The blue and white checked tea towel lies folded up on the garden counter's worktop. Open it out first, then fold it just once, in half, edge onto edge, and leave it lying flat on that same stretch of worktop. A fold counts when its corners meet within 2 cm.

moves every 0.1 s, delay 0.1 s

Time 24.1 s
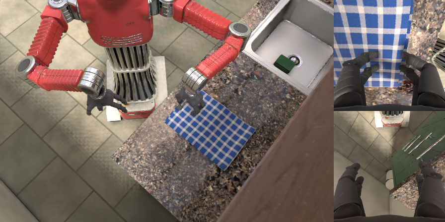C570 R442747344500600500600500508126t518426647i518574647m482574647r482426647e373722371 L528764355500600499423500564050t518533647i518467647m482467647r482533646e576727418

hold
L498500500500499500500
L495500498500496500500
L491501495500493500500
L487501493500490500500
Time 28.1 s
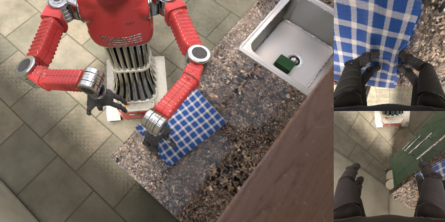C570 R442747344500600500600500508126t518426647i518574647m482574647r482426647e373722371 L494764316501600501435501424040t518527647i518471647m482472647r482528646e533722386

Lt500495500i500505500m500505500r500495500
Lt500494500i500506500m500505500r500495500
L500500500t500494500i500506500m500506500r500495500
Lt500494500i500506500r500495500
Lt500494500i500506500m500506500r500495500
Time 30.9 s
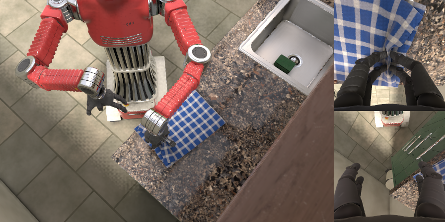C570 R442747344500600500600500508126t518426647i518574647m482574647r482426647e373722371 L495762316501600502434502425001t518507646i518490647m482490647r482506646e531720385

L503466504506512494500e476473498
L503468504505511494500e479470500
L503475503504508495500e481477502
L502486502e489487501
hold
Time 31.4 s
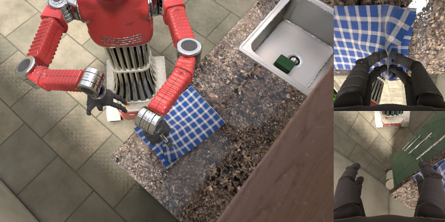C570 R442746344500600500600500508126t518426647i518574647m482574647r482426647e373722371 L496749317510599509424514437001t519507646i518490647m482490647r482506646e523709385

hold
hold
hold
L500498502500501500500
L500499501
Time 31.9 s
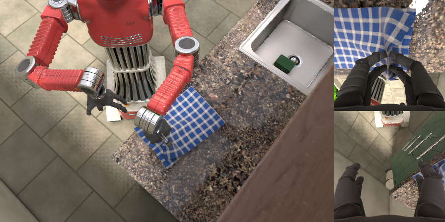C570 R442747344500600500600500508126t518426647i518574647m482574647r482426647e373722371 L496749317511599509423515437001t519507646i518490647m482490647r482506646e522708385

hold
hold
hold
hold
L505489505
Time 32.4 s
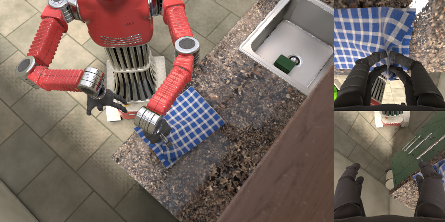C570 R442747344500600500600500508126t518426647i518574647m482574647r482426647e373722371 L496749317511599509423515438001t519507646i518490647m482490647r482506646e522708385

L510478509e509483507
L517465514e514471513
L521458518e517465519
L526456522e521463524
L529458524499500501500e524464526
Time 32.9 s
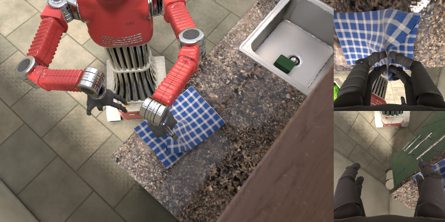C570 R442747344500600500600500508126t518426647i518574647m482574647r482426647e373722371 L504735323511599509423514438001t519507646i518490647m482490647r482506646e529694393

L532461526499500502500e527467529
L534465527499500503500e529474530
L536469529498500503500e533481530
L537472530498500503500
L538475532498500503500
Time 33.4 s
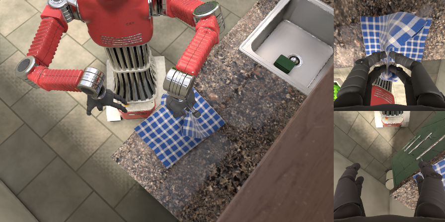C570 R442747344500600500600500508126t518426647i518574647m482574647r482426647e373722371 L521717337507600506423509437001t519507646i518490647m482490647r482506646e546682409

L539478532497500504500
L541484533497500505500
L542489534496500505500
L543494534496500505500
L544497536496500506500e539515540
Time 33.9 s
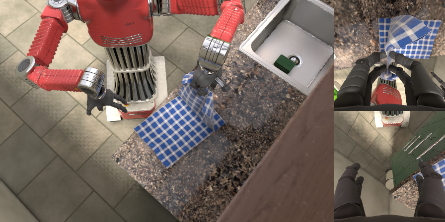C570 R442747344500600500600500508126t518426647i518574647m482574647r482426647e373722371 L539710352500600500422500437001t519507646i518490647m482490647r482506646e562683423

L544501536496500506500e536519540
L542505535495500506500e534524539
L541510533495500506500
L540514532496500506500
L539520532496500506500
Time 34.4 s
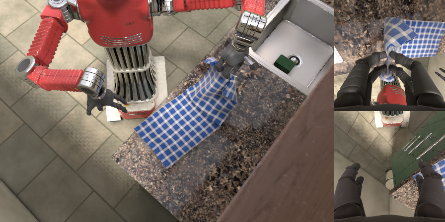C570 R442747344500600500600500508126t518426647i518574647m482574647r482426647e373722371 L562713371489599490423485438001t519507646i518490647m482490647r482506646e583698447

L537525531496500506500
L536529530495500506500
L536532529495500506500
L534533528496500506500
L532534526496501506500
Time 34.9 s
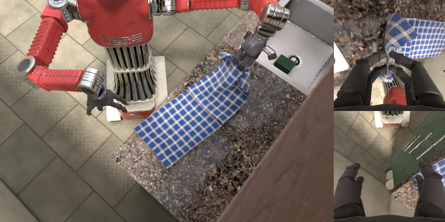C570 R442747344500600500600500508126t518426647i518574647m482574647r482426647e373722371 L579726384479596483426473439001t519507646i518490647m482490647r482506646e591716462

L530538525496501506500
L528540523496500505500
L526542522496500505500
L523543520497500504500e497527529
L519539516498500503500e496520524
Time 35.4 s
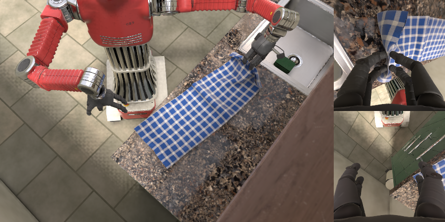C570 R442747344500600500600500508126t518426647i518574647m482574647r482426647e373722371 L594746396470592476428461442001t519507647i518491647m482490647r482506647e592736477

L515534513498500502500e496516519
L511525510e496515514
L508517507499500501500
L504508504
hold
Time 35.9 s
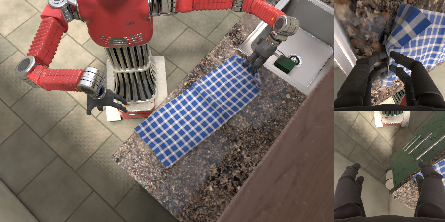C570 R442747344500600500600500508126t518426647i518574647m482574647r482426647e373722371 L601762403466590473430456443001t519507647i518491647m482490647r482506647e590744486

L500499501
hold
hold
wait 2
R503497500500502500500t500503500i500498500m500498500r500503500 L505498504t500478487i500533480m500533480r500469479
R506496499500505500500t500506500i500494500m500494500r500506500e503491501 L510497508t500493494i500516490m500516490r500486490
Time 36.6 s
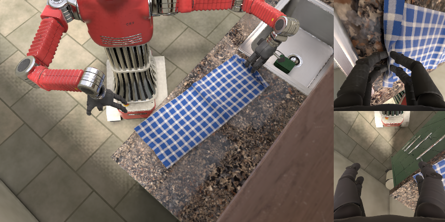C570 R442747344500600500600500508126t518427647i518573647m482573647r482427647e374722371 L602763403466590473430457443001t519507647i518491647m482490647r482506647e590744486

R510494499500508500500t500509500i500491500m500491500r500509500e505484502 L513494511499501500500t500514500i500490499m500490499r500513499e500496504
R512493498500510500500t500510500i500490500m500490500r500510500e507480502 L512490512499503499500t499523500i500477500m500477500r500526500e500493503
R515492497500513500500t500509500i500489500m500489500r500510500e512479503 L509483509500508497500t499526501i500473501m500473501r500528501e502489497
R518491496500515500500t500507500i500489500m500489500r500511500e515478503 L506478504500514495500t500516500i500481501m500481501r500520501e503485491
R520490495499517500500t500505500i500489500m500489500r500511500e518478504 L504476502499517495500t500505500i500493500m500493500r500507500e501489492
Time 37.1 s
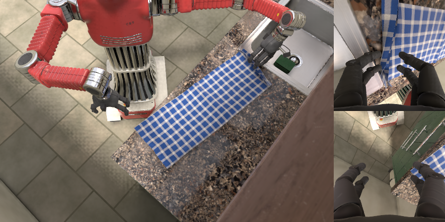C570 R449744342500600501599501488101t518441647i518558647m482558647r482442647e379712372 L607757408466591476423459452049t518533646i518468646m482467646r482533647e591740485

R520489495499517500500t500505500i500489500m500489500r500511500e519478505 L502476502499517494500e504486487
R520490496500517500500t500506500i500489500m500489500r500511500e521479506 L499482504500517494500r500499500e503485493
R520492496500516500500t500507500i500489500m500489500r500511500e521481507 L494489503500518494500e502485499
R522497495499517499500t500508500i500489500m500489500r500511500e522485506 L490496504500518495500e500489503
R524502495499517499500t500509500i500489500m500489500r500511500e525492504 L488500505499518495500e500493506
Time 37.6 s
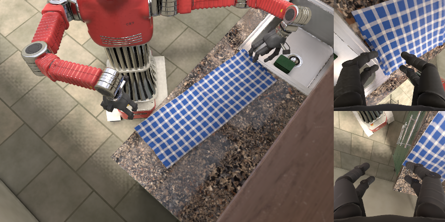C570 R459740340499600501592501461078t518449647i518543647m482543647r482457647e388703375 L606750409469594484409466476050t518533647i518467646m482466646r482533646e592734482

R526508494500517500500t500509500i500495500m500495500r500505500 L487502505499518494500
R527514494500517500500t500509500i500495500m500495500r500505500 L487502505499518494500
R528520493499516500500t500509500 L488501505499517495500
R528522493499516500500t500505500 L488501505500517495500
R526521494499515500500t500505500 L487502505500518494500e498496505
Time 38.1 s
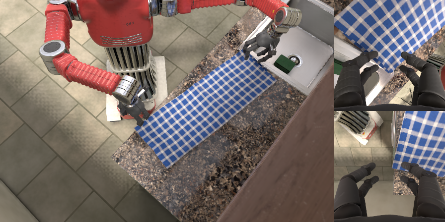C570 R473747336499600501576501436055t518463647i518534647m482534647r482466647e402704377 L600751411475597492403476506050t518533647i518467646m482466646r482533646e591732485

R522518496499512499500t500503499i500494499m500494499r500506499 L487502505499518494500
R516513497499509499500t500507499i500489498m500489498r500511498 L487501506499517495500
R511508498500506500500t500501500i500500499m500500499r500500499 L487501506499517495500
R506504499500504500500i500504500m500504500r500496500 L487502505500518495500
R502501500i500506501m500506501r500494501 L487502505499518495500
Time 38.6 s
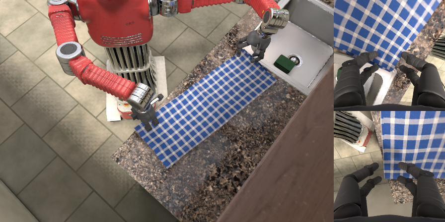C570 R482755334500600501563501423046t518468647i518530646m482530646r482470646e415709379 L593753414485599498409487539050t518533647i518467646m482466646r482533646e591731488

L487502505499518495500e498495507
L487502506499517494500e498493508
L487502506500517494500e498492508
L487501505499518495500e498493507
L489501505499515496500e497491508
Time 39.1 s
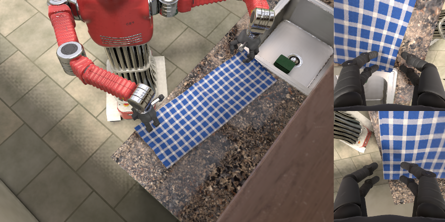C570 R482755334500600500563500422050t518467647i518533647m482533647r482467647e415709379 L587755416495600500425496566050t518533647i518467646m482466646r482533646e590728491

L491501504499513496500e497491508
L493501503500509497500e498493505
L495499502500507498500e499494504
L497499502e500499502
Le500500501
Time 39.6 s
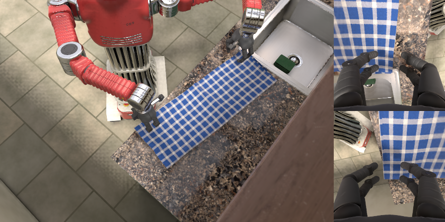C570 R482755334500600500563500422050t518467647i518533647m482533647r482467647e415709379 L584755417500600500436499577050t518533647i518467646m482466646r482533646e589725494

hold
L500499501
hold
hold
R500498501
R500497501
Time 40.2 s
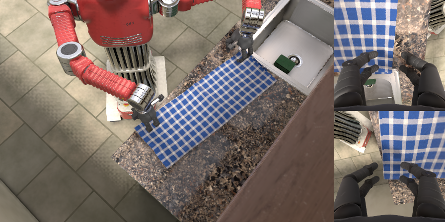C570 R482755334500600500563500422050t518467647i518533647m482533647r482467647e415710379 L583755417500600501436499577050t518533647i518467646m482466646r482533646e589725494

hold
hold
hold
R500509503500500501500 L503510504
R501519505501500501500 L505520506500501501500e495492514
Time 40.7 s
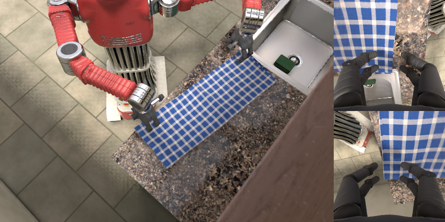C570 R482755334500600500563500422050t518467647i518533647m482533647r482467647e415709379 L583756417500600500436499577050t518533647i518467646m482466646r482533646e589725494

R501521505501500501500 L505521507e494490515
R501515504 L504514505501500501500
R500508502 L502507504
R500501501
L500499501
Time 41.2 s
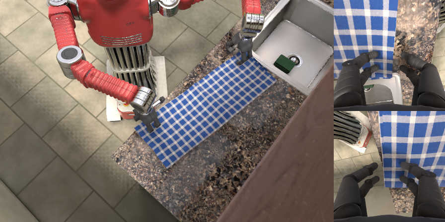C570 R482764336499600501563502422050t518467647i518533647m482533647r482467647e414713377 L585764420498600502437497577050t518533647i518467646m482466646r482533646e587722499

hold
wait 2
R500500501 L500499501
R500501501 L500501501
R500502500 L500502501
R500501500
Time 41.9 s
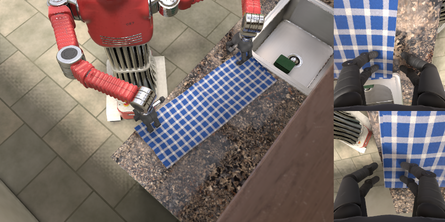C570 R483764336499600501563502422050t518467647i518533647m482533647r482467647e413714377 L585764420498600502437498577050t518533647i518467646m482466646r482533646e587722499

R500500501 L500500501
R500500501
Li500500501m500501501
R500500501
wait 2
Rt500502500i500498500m500498500r500502500 Lt500498500i500502500m500502500r500498500
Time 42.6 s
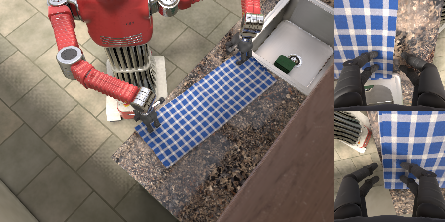C570 R482765336499600501563501422050t518467647i518533647m482533647r482467647e413714377 L586765420499600501437498577050t518533647i518467647m482467647r482533646e587722499

Rt500506500i500495500m500495500r500505500 Lt500495500i500506500m500506500r500495500
Rt500509500i500491500m500491500r500509500 L500499501t500492500i500509500m500509500r500492500
Rt500511500i500489500m500489500r500511500 Lt500490500i500511500m500511500r500489500
Rt500511500i500488500m500488500r500512500 Lt500489500i500512500m500512500r500488500
Rt500506500i500488500m500489500r500510500 Lt500492500i500508500m500508500
Rt500506500i500495500m500495500r500505500 Lt500493498i500511497m500510497r500491497
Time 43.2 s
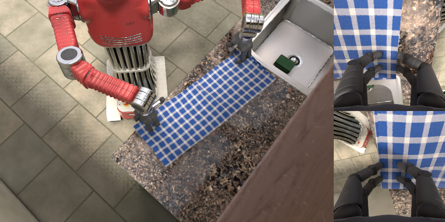C570 R483765336499600501563501422028t518479647i518523647m482523647r482478647e413714377 L586764420498600502437498577029t518522647i518477647m482477647r482523647e587722499

R500499501i500495500m500495500r500504500 Lt500499500i500502500m500501500r500499500
Rt500510496i500488495m500488495r500513495 Lt500497500i500503500m500503500r500498500
Rt500517492i500476489m500476489r500524489 L499499500t500495499i500508498m500508498r500492498
Rr500522490 Lt500485494i500523490m500523490r500478491
R500499500t500506498i500491497m500491497r500509496 Lt500480490i500530484m500530484r500471485
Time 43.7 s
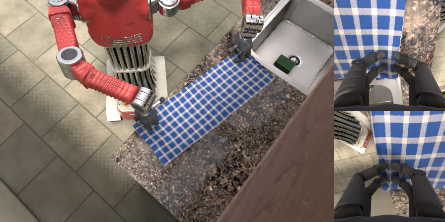C570 R483765336499600501563502422000t518492644i518508643m482508643r482492643e413714377 L585765420498600502437497577013t518515646i518486646m482485646r482515646e587722499

Rt500503500i500496499m500495499r500505499 L500500501t500487494i500518491m500518491r500482491
Rt500501501i500499501m500498500r500502500 Lt500494498i500508497m500511496r500489496
R500500501t500500501i500500501m500500501r500501501 L500499501t500499500i500501500m500507498r500494498
Rt500499501i500501501r500500501 Lt500500501i500499502m500504500r500497500
Rm500501501r500499501 L500499500t500507503i500488505m500492504r500508504
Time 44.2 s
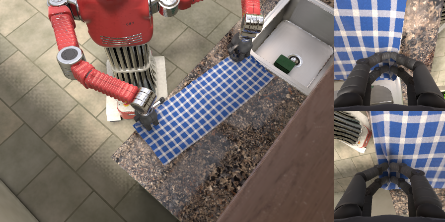C570 R483765336499600501563502423001t518491645i518509644m482509644r482492645e413714377 L585765420498600502437498577000t518509644i518496642m482492644r482508644e587722499

Ri500502501m500501501 L500499501i500489504m500490504r500509504
Li500490503m500489503r500510504
R500498501i500501501 Lm500493502r500503501
Lr500499499
Li500499500m500496501
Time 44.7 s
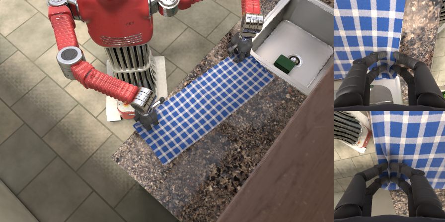C570 R482765336499600501563502422003t519491645i518510645m482510645r482491645e413714377 L585765420498600502437498577013t518515647i518485647m482485647r482517648e587722499

hold
Ri500501500 Lm500496500
Rt500499501m500501501r500499501
hold
Ri500502501r500499501
Ri500501501 Lm500498501
Lm500499501
Rt500506498i500493498m500493498r500508497 Lt500497500i500503500m500502500r500497500
Rt500514494i500481491m500482491r500519490 Lt500495500i500505500m500505500r500495500
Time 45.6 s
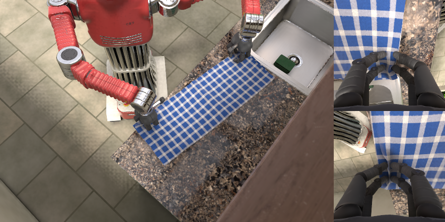C570 R483765336499600501563502422005t519490646i518511646m482510646r482490646e413714377 L585765420498600502437498577014t518515647i518485646m482483646r482515647e587722499

R500500500t500521488i500471483m500471483r500529482
Rt500522487i500469480m500469480r500532479 Lt500495500i500505500m500505500r500495500
Ri500469481r500532480 Lt500495500i500505500m500505500r500495500
L500499500t500495500i500505500m500505500r500495500
R500500501 Lt500494500i500506500m500505500r500495500
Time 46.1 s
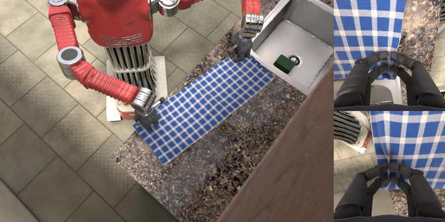C570 R483765336499600501563502422000t518494645i518508645m482508645r482492645e413714377 L585765420498600502437498577003t518509647i518490647m482489647r482509647e587722499

Lt500494500i500506500m500506500r500494500
R500499501 Lt500494499i500507499m500506499r500494499
Lt500496499i500508499m500508499r500493499
Lt500493497i500511495m500511495r500489495
L500500501t500484491i500525486m500524487r500476486
L500500501t500475485i500536476m500536477r500464476
